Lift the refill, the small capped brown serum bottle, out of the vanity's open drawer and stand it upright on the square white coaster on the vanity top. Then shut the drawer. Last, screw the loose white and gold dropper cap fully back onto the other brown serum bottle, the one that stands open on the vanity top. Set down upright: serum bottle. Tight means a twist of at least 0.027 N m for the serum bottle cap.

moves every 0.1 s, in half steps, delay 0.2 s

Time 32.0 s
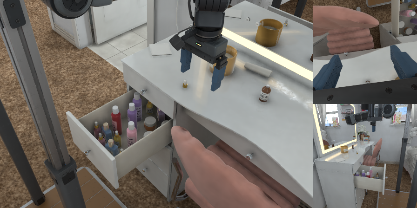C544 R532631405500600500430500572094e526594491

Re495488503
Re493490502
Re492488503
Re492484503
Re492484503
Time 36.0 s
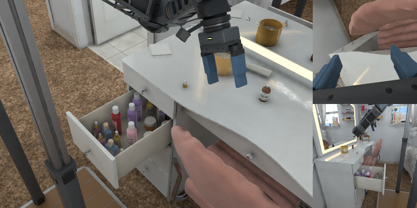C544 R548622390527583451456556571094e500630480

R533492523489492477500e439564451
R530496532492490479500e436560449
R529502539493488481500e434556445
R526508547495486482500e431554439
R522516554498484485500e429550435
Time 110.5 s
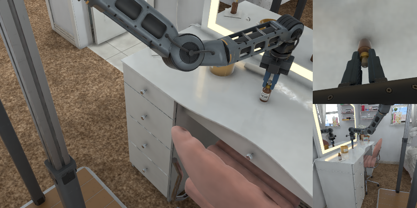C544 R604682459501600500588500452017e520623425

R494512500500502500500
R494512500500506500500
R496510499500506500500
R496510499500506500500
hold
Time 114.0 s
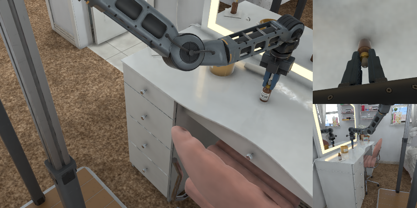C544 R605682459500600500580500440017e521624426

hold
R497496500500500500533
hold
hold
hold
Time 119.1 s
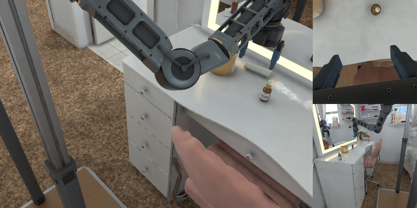C544 R584650451500600500580500440094e515621401

done
